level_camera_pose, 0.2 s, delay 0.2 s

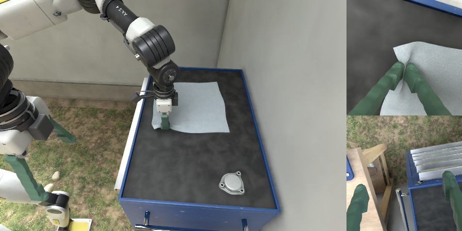R -262 402 221, 0 100 0, 7 0 100, 124. L -30 586 487, 0 100 0, -2 0 100, 2. Camera 599, 0 74 67, 100 0 0
R434600305500600500507500600124 L493646372500600500498500600002

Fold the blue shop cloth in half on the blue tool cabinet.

L493645373500600500498500600002
